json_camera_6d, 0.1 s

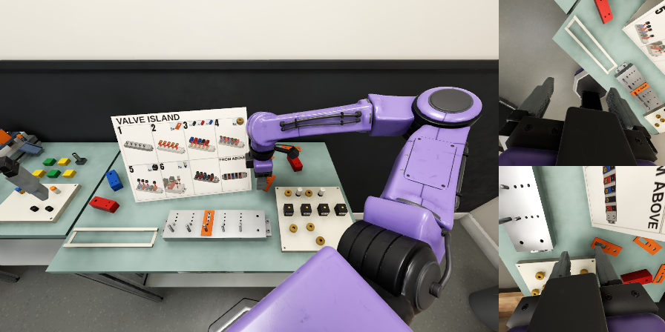R 34 45 628, 0 66 75, -11 -75 66, 44. L -447 72 351, 0 66 75, 83 -42 37, 94. Base. Head -34 49. Camera 606, 0 -66 -75
{"right": {"position": [0.034, 0.045, 0.628], "rotation": [-0.994, 0.076, -0.074, -0.106, -0.747, 0.657], "gripper": 0.044}, "left": {"position": [-0.447, 0.072, 0.351], "rotation": [-0.564, -0.619, 0.546, 0.826, -0.424, 0.372], "gripper": 0.094}, "base": [0.000, 0.000, 0.000], "head": [-0.600, 0.849]}

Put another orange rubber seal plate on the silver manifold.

{"right": {"position": [0.054, 0.026, 0.655], "rotation": [-0.945, 0.242, -0.220, -0.327, -0.710, 0.624], "gripper": 0.044}, "left": {"position": [-0.447, 0.072, 0.351], "rotation": [-0.564, -0.619, 0.546, 0.826, -0.424, 0.372], "gripper": 0.094}, "base": [0.000, 0.000, 0.000], "head": [-0.597, 0.847]}
